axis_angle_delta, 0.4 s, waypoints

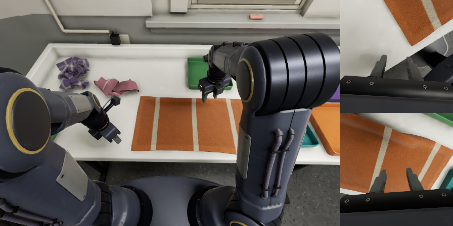R 484 -171 142, 8 -4 -100, 38 -92 7, 44. L 316 221 104, 7 -7 -100, -64 -77 1, 43. Base. Head 0 56. Camera 43 0 679, 56 0 -83, 0 -100 0

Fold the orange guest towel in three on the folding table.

right position: 5.6 11.2 -1.2; rotation: 0.01 0.10 -1.00 11.0; gripper: 4.9
left position: -0.3 -1.7 -0.6; rotation: -0.02 0.17 0.99 12.9; gripper: 4.7
base: 0.0 0.0 0.0
head: -0.1 0.0
